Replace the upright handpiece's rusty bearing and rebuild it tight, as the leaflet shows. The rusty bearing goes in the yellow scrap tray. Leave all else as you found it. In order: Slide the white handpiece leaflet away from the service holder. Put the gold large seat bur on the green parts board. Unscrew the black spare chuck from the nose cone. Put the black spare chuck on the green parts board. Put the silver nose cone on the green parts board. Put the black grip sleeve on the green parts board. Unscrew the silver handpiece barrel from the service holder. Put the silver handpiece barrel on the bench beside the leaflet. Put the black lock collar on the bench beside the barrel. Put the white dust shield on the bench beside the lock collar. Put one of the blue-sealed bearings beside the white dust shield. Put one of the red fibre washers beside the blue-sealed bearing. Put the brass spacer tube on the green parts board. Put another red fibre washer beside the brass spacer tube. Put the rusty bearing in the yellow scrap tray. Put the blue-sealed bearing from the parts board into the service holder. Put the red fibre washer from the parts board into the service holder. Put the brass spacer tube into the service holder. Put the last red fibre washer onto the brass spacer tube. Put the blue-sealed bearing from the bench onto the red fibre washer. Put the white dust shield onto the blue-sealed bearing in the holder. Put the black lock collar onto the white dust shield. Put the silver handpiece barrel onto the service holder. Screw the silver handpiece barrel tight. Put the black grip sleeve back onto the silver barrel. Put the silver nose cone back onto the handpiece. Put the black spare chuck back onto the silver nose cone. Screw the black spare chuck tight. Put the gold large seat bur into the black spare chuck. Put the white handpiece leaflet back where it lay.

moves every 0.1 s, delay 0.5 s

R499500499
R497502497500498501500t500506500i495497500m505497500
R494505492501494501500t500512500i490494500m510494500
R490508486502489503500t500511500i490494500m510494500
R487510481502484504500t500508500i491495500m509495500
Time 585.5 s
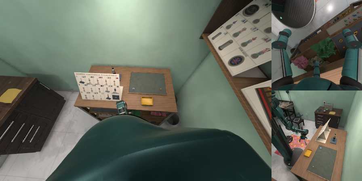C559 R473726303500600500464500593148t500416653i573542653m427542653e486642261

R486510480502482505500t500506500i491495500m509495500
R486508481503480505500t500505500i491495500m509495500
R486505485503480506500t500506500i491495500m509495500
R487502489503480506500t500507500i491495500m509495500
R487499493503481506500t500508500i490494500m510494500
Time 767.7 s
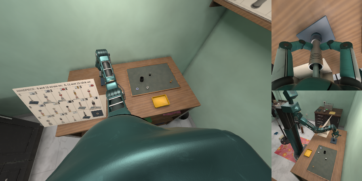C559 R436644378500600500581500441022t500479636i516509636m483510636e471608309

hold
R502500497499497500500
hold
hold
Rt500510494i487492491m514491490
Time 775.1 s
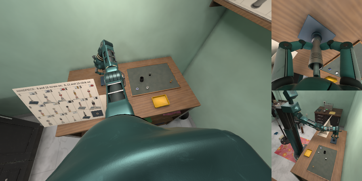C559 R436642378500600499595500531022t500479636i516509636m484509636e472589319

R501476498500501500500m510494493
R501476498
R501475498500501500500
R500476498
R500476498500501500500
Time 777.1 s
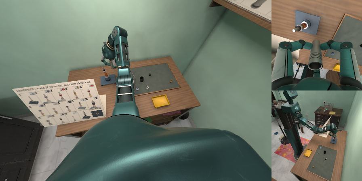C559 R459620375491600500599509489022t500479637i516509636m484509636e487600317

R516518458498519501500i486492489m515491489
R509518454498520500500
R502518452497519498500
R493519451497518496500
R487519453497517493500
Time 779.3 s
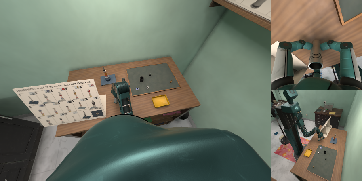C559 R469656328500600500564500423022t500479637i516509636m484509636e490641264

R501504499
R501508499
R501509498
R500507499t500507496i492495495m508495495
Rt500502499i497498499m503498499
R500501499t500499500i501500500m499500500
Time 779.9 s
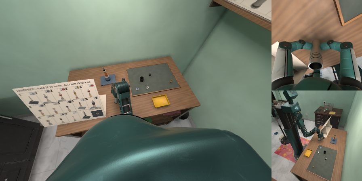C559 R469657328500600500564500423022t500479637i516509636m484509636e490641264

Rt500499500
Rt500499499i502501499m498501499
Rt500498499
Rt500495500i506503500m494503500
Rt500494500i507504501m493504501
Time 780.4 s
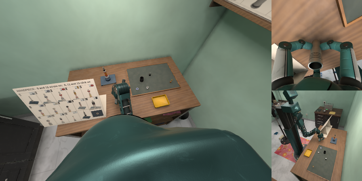C559 R469660328500600500564500423024t500477637i516509637m483510637e490642262

Rt500496500
Rt500499500i503502500
hold
hold
R501490499501500500500
R501478499502500501500
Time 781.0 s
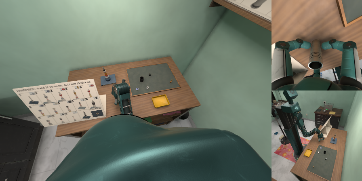C559 R469660328500600500564500423038t500471637i523513636m477513636e490642262

R500465500504500501500
R498457502505500502500t500504500i498499500m503498500
R492456511506499502500t500503499i498499499m502499499
R486460521505498501500t500506497i493496497m507496496
R480465530503496501500t500502500i497498500m503498500
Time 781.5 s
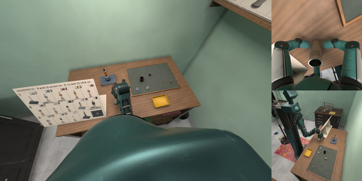C559 R469656328500600501564501423041t500471637i525514636m475514637e490641264

R476469535501495500500t500502499i496498498m505497498
R475471537500495500500t500499502i500500502m499500502
R475471537500496500500t500501499i497498499m503498499
R475472537499496500500t500505497i492495496m508496496
R474474538497495499500t500500501i501501501m498501501
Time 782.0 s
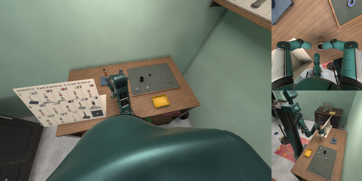C559 R464635336497599510566509425030t500476635i520512635m480512635e485634281

R472481541495494498500
R472489543495494498500
R472497541497495499500
R475501537499496499500
R481503528500497500500
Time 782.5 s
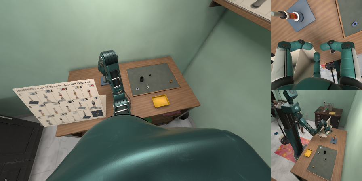C559 R451621356497600506572506431021t500479634i515509633m485509633e476618302

R488502518501497500500
R495501509
hold
hold
hold
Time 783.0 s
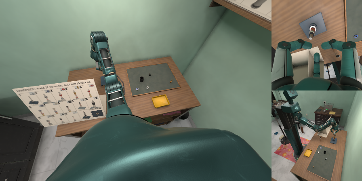C559 R438618375500600499578499437030t500477637i520512636m479512636e469599314

R500510499
R500519499500500501500
R500528499
R501530499
R501526498
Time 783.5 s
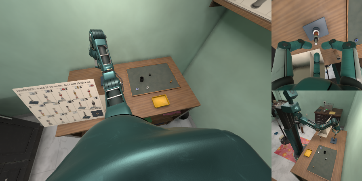C559 R436619378500600500579500438030t500477637i520512636m479512636e468598314

R500518498
R500509499
hold
hold
Rt500503500i498499500m502499500
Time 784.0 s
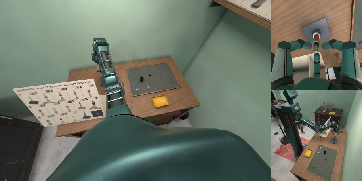C559 R436631378500600500579500438031t500477637i520512636m479512636e470604311

Rt500505500i496498500m504498500
Rt500505500m504498500
Rt500504500i496498500m504498500
Rt500503500i496498500m504498500
Rt500504500i496498500m504498500
Rt500499500i496498500m504498500
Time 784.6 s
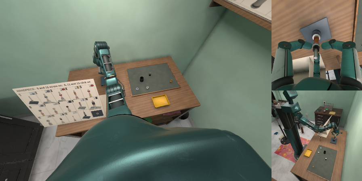C559 R436633378499600500579500438026t500479637i519511636m481511636e470605310

Ri496498500m501500500
Rt500500499i499500500
Rt500507496i493496495m508495495
Rt500512493i488493489m514492489
Rt500511493i487492489m514492489
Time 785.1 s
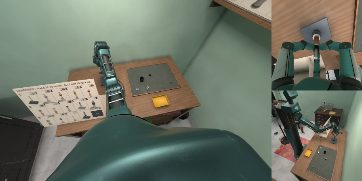C559 R436633378499600500579500438016t500483637i513507637m486508637e470605310

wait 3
R500498499
hold
hold
R500496499m514492489
R500494499t500512492i486492488m516491487
R500492499t500513491i484491486m518490485
R500491498t500514489i482490484m519489483
Rt500513491
Rt500510494i486493489m516492488
Rt500509495i487493490m514493489
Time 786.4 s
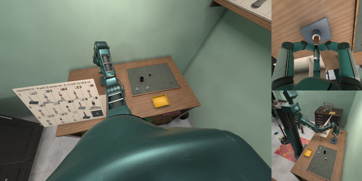C559 R436633378500600500579500438012t500484636i511506636m487507636e470605310

Ri487493490m515493489
Ri487493490m515493488
hold
R500495499
R500485499i487494490m515493488
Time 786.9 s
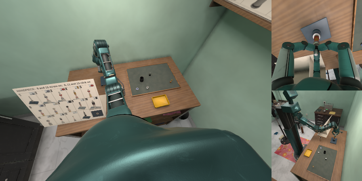C559 R436631378499600500579501438012t500485635i511507636m487507636e470604311

R501474499i487494490m515493488
R501469498i487494490m515493488
R505473494500501500500i487494490m515493488
R512482488500502500500i487494490m515493488
R521492479500504500500i487494490m515493488
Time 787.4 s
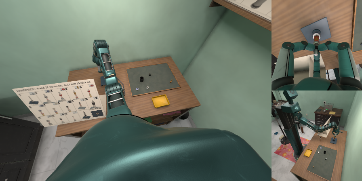C559 R436630378500600500579500438012t500485636i511507636m487507636e469603312

R529501471500505500500t500510493i486494489m516493487
R533513467500505500500t500511492i484493487m518492485
R533528468499505500500t500513491i483492485m519491483
R529540472499504499500i482491485m520490483
R524547476499504499500i482491485m520490483
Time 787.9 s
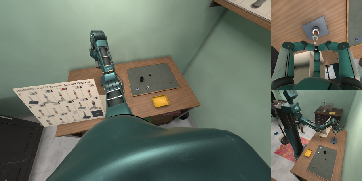C559 R439618375499600501577501437012t500485636i511507636m487507636e471602313

R521550479499504499500t500509494i486494489m517493487
R521551480499503500500t500508495i487495490m515494488
R519550481499503500500i487495490m515494488
R517548483500503500500i487495490m515494488
R512541488i487495490m515494488
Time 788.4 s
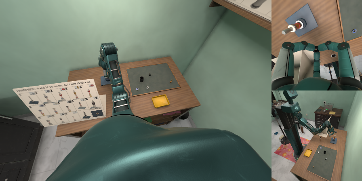C559 R454630360499600501572501430012t500486635i511506636m487507636e479621300

R506531493i487495490m515494488
R502519497i487495490m516494488
Ri487495490m516494488
Ri487495490m516494488
Ri487495491m516494488
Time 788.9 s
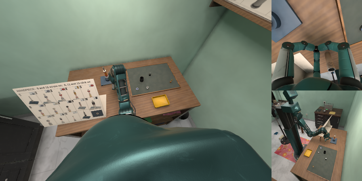C559 R463655351499600500568500426012t500485635i511506636m487507636e486634282

Ri487495491m516494488
R500502499i487495490m516494488
R500507499i487495490m516494488
R500510499i487495491m516494488
R500510499i487495491m516494488
R500506499t500504498i493497496m509497495
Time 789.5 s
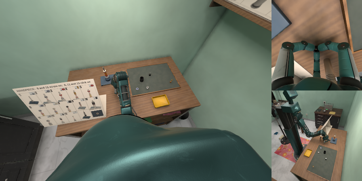C559 R464662350500600500568500426012t500485635i511506636m487507636e487636279

Rt500500499i499500500m501500500
Rt500499500i501500500m499500500
Rt500499500i502501500m499501500
Rt500499499i502501499m498501499
Rt500498499i502501499m498501499
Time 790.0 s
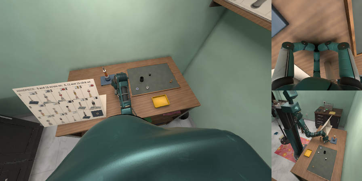C559 R464666350500600500568500426012t500485635i511506636m487507636e487636278

Rt500493500i507504500m494504499
Rt500494501m495503500
Ri505503501
hold
hold
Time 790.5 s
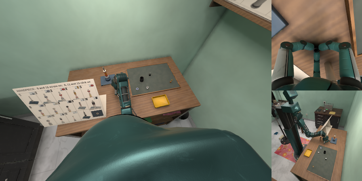C559 R464666350500600500568500426018t500482635i514508635m485509636e487636278

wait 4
R500501499
hold
hold
hold
R501490499
R500479500t500499500i502501500m498501500
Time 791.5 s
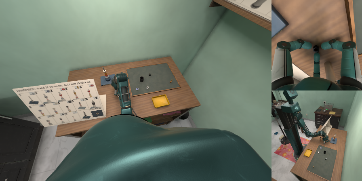C559 R464666350500600500568500426030t500476636i520512636m480512636e487636278

R497465503
R494457505500499500500
R490451510500498500500
R486451513500498500500
R484451514500498500500
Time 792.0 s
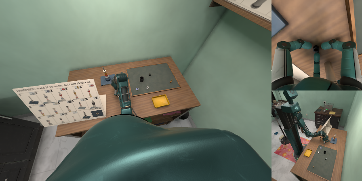C559 R464663350500600500568500426031t500476636i520512636m480512636e487636279

R484451514500497500500
R484452516500497500500
R481456518500497500500
R475466523500496500500
R469478529500495500500
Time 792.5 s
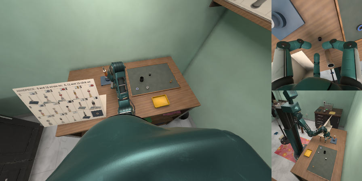C559 R459641355500600500569501428034t500475636i522513636m478513636e482626295

R467490532500495500500
R469498530501495500500
R476502523501496500500
R483502515501497501500
R492501507
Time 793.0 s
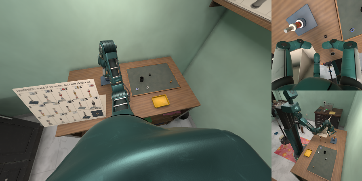C559 R449620365500600500574500432034t500475636i522513636m478513636e474608310

hold
hold
hold
Rt500497503i502501503m498501503
Rt500485511i513507511m488507511
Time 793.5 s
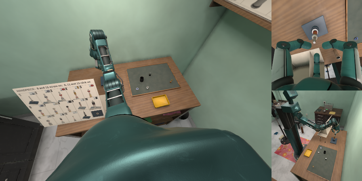C559 R436619377500600499578499438034t500475636i522513636m478513636e468597314

R500500499t500467516i531518517m469518517
Rt500453513i541524513m459524513
Rt500458504i536521504m464521504
Rt500475499i522513499m478513499
Ri510506498
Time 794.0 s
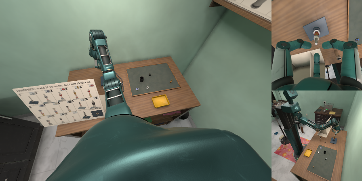C559 R436619378500600500578500438038t500473638i523513638m476514638e468598314

Ri503502499m497502499
hold
R501504499t500510500i495497500m505497500
R501511499t500513500i490494500m509495500
R501520499t500511500i490494500m510494500
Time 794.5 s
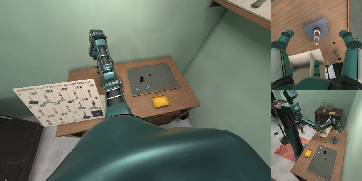C559 R436619378500600500578500438148t500417653i572541653m428541653e468598314

R500526499t500507499i491495499m509495499
R500526499t500505500i491495500m509495500
R500520499t500504500i490495500m510494500
R501512498t500505500i490494500m510494500
Rt500507500i490494500m510494500
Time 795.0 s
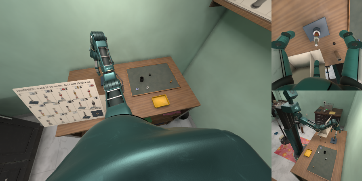C559 R436623378500600500578500438129t500428653i563537653m436537653e469600313

R501501499t500508500i490494500m510494500
R500500499t500508500i490494500m510494500
R500500499t500501500i496498500m504498500
Rt500501500i496497500m504497500
Rt500503500i496497500m504497500
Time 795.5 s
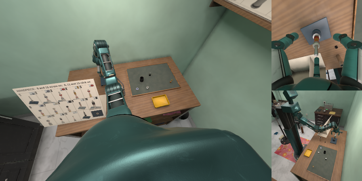C559 R436632378500600500578500438101t500437653i549528653m451528653e470604311

Rt500505500
Rt500505500i495497500m504497500
Rt500505500i495497500m505497500
Rt500505500i495497500
Rt500505500i495497500m505497500
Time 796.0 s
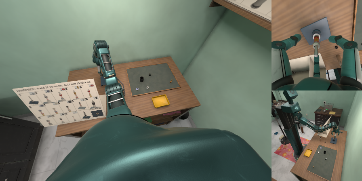C559 R436632378500600500578500438082t500444653i539523653m460523653e470604311

Rt500505500i495497500m505497500
Rt500505500i495497500m505497500
Rt500505500i495497500m505497500
Rt500505500i495497500m505497500
Rt500505500i495497500m505497500
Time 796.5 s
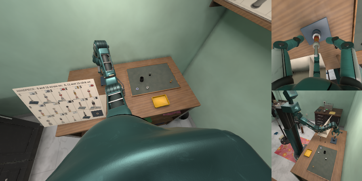C559 R436632378500600500578500438066t500452653i532519653m467519653e470604311

Rt500506500i495497500m505497500
Rt500506500i495497500m505497500
Rt500506500i495497500m505497500
Rt500506500i495497500m505497500
Rt500506500i495497500m505497500
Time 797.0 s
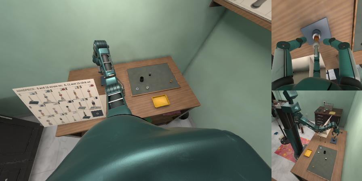C559 R436632378500600500578500438049t500460653i525514653m475515653e470604311

Rt500506500i495497500m505497500
Rt500506500i495497500m505497500
Rt500506500i495497500m505497500
Rt500506500i494497500m505497500
Rt500506500i499500499m500500499
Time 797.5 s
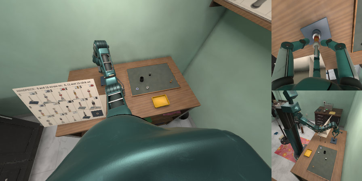C559 R436632378500600500578500438031t500469653i517510653m482510653e470604311

Rt500506500
Rt500506500
Rt500501499i498499499m502499499
Rt500504497i492495496m508495496
Rt500508495i486492493m514492493
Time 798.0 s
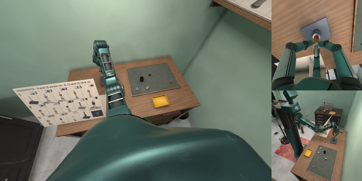C559 R436632378500600500578500438017t500479653i512507654m487508654e470604311

Rt500511495i484491491m516491491
Ri485492492
Ri486492492
Ri486493492m515492492
Ri486493492m515492492
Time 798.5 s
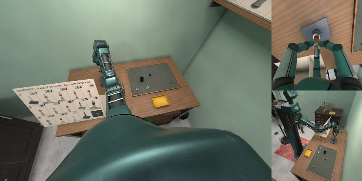C559 R436632378500600500578500438015t500482652i512507652m486508652e470604311

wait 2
R500489499
R500478499
R500469499
R500467498i486493492m515492492
R502468496i486493492m515492492
R506473493500501499500i486493493m515492492
R515484486500503499500i486494493m515492492
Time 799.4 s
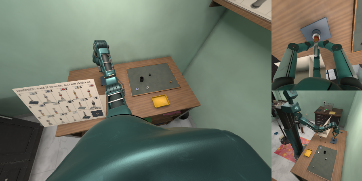C559 R436629378500600500578500438015t500482652i511507652m486508652e469602312

R522498478500504500500i486494493m515492492
R528517472500504500500i486494492m515492492
R529531470499504500500i486494492m515492492
R529542471499504500500i486494492m515492492
R527545472499504500500i486494493m515492492
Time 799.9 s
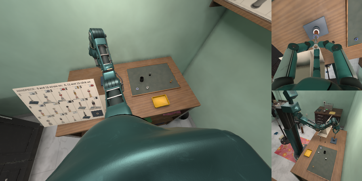C559 R438614376500600501578500437015t500482652i511506652m486508652e469598315

R527547473499504500500i486494493m515492492
R526547473500504499500i486494493m515492492
R524545475500504499500i486494492m515492492
R521543478500503500500i486494492m515492492
R514535486499502500500i486494492m515492492
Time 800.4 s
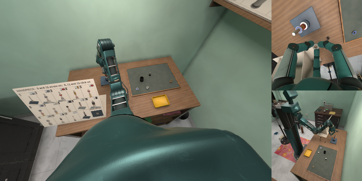C559 R451627363499600501573501432014t500482652i511506652m486508652e478618302

R507525493i486495493m515492492
R502513498i486495493m515492492
Ri486495493m515492492
Ri486495493m515492492
Ri486495493m515492492
